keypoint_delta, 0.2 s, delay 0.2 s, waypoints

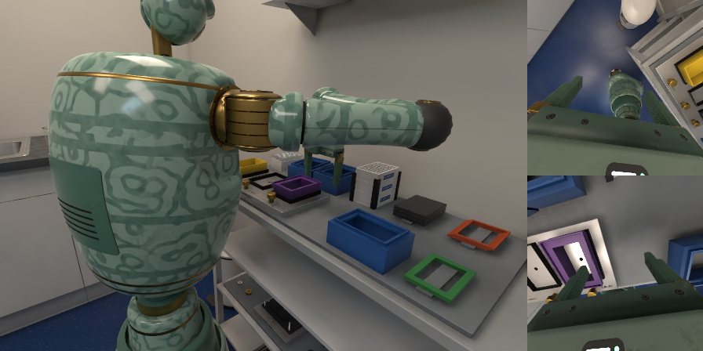R 175 277 794, 1 100 2, 61 1 -79, 99. L -347 181 1095, 0 100 0, 96 0 -27, 110. Base. Camera 400, 0 33 94, 100 -1 0

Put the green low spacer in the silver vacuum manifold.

R558501414508502492498499504 L500500499499500500500500502 B500500500
